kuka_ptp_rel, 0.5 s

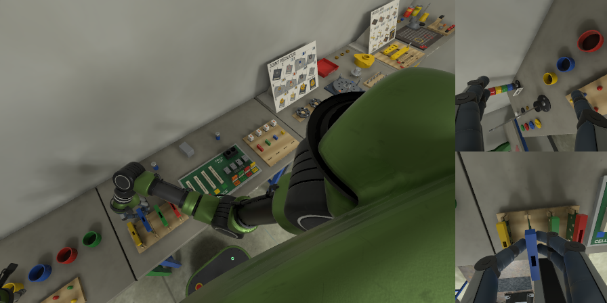R joints -33 16 86 34 -84 126, 470 108 137, -8 -2 -100, 1 -100 2, 10, tips 0 -13 145, 12 14 147, -12 14 146. L joints 37 1 120 0 -109 0, 473 512 247, 63 47 -62, -50 -37 -78, 126, tips 0 75 145, 12 -74 147, -12 -74 147. Torso joints 775. Base. Head -37 57. Camera 89 -40 927, 43 -33 -84, -60 -80 0

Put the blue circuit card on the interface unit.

R: PTP_REL {A1 12.53, A2 -3.60, A3 8.26, A4 3.02, A5 -11.35, A6 -6.60}
R: GRIP(0.0)
L: PTP_REL {A1 0.04, A2 0.03, A3 -0.06, A4 0.02, A5 0.02, A6 -0.03}
